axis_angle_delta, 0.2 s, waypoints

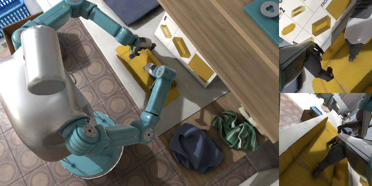R 499 -39 809, 0 0 -100, -1 100 0, 78, tips 15 -17 119, 15 108 123, 6 44 74. L 539 81 845, -8 1 -100, -99 13 8, 36, tips 15 -13 112, 15 -83 113, 6 -44 74. Base. Camera 173 -546 2155, 16 32 -93, 83 -55 -5

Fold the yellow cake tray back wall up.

right position: 0.1 -0.5 -1.2; rotation: -0.95 0.14 -0.30 2.8; gripper: 6.3; thumb: 0.0 0.1 0.1; index: -0.2 -0.4 0.0; middle: 0.0 0.0 0.1
left position: -2.1 -0.1 -0.1; rotation: 0.12 0.96 -0.24 0.2; gripper: 3.5; thumb: 0.0 0.0 0.0; index: 0.1 0.3 0.0; middle: 0.0 0.0 0.0
base: 0.0 0.0 0.0
